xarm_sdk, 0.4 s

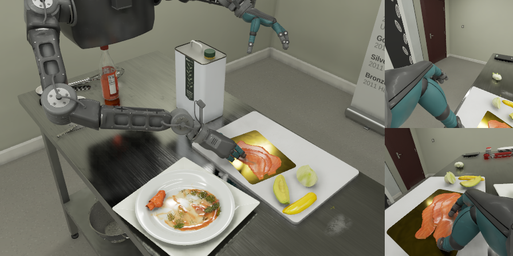R 591 99 927, -4 66 -75, 100 9 3, 34, tips 16 13 124, 15 80 125, 6 44 74, -10 40 66. L 509 294 1209, 51 -24 -82, -60 -78 -14, 96, tips 15 12 123, 21 -106 124, 4 -106 125, -13 -107 122. Camera 1266 -621 1742, -63 50 -59, 62 78 0
right.set_servo_cartesian([591.1, 98.8, 927.2, 178.1, -41.7, 96.7])
right.set_gripper_position(303)
right.move_thumb(15.8, 12.9, 124.2)
right.move_index(15.0, 80.5, 125.0)
right.move_middle(6.0, 43.7, 74.4)
right.move_ring(-9.9, 40.4, 65.9)
left.set_servo_cartesian([508.8, 294.4, 1208.6, -170.1, -33.3, -43.1])
left.set_gripper_position(850)
left.move_thumb(15.0, 12.0, 123.1)
left.move_index(21.1, -105.6, 124.2)
left.move_middle(4.0, -106.2, 125.3)
left.move_ring(-12.6, -106.9, 121.5)

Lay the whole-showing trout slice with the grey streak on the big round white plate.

right.set_servo_cartesian([592.3, 99.1, 925.2, 177.8, -41.5, 96.9])
right.set_gripper_position(186)
right.move_thumb(16.0, 22.9, 123.3)
right.move_index(16.0, 71.1, 124.0)
right.move_middle(6.0, 43.7, 71.4)
right.move_ring(-9.9, 40.4, 62.9)
left.set_servo_cartesian([508.5, 294.4, 1208.5, -170.1, -33.3, -43.2])
